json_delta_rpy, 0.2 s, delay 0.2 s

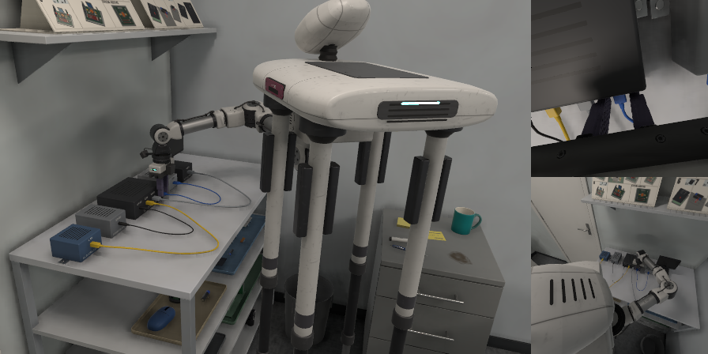R 559 445 45, 0 0 -100, 85 -53 0, 25. Base. Camera -950 537 686, 89 -29 -36, -30 -95 4

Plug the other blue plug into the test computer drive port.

{"arm": {"position": {"x": -1.3, "y": -1.5, "z": 12.0}, "rotation": {"roll": 0.0, "pitch": 0.0, "yaw": -0.5}, "grip": 0.21}}
